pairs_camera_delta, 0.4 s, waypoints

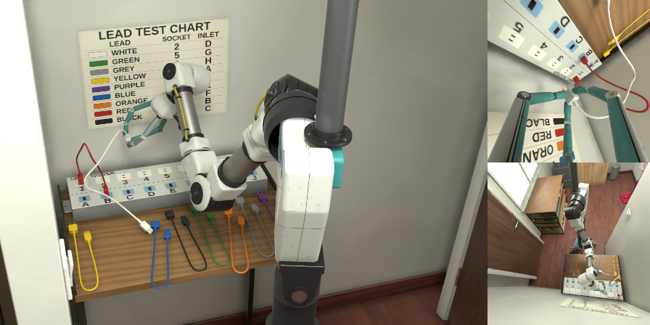R -340 -68 2051, -69 58 44, -63 -17 -76, 15, tips 0 -8 195, 16 6 198, -16 6 198. Base. Camera 2116, 3 -83 -56

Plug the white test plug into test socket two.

position x=-60 y=+34 z=+43 rotation rx=-14.2 ry=+1.9 rz=+3.2 grip=-15 thumb thumb_x=+0 thumb_y=+2 thumb_z=+0 index index_x=-27 index_y=-3 index_z=-10 middle middle_x=+26 middle_y=-6 middle_z=-9 | base forward=+0 left=+0 turn_left=+0.0
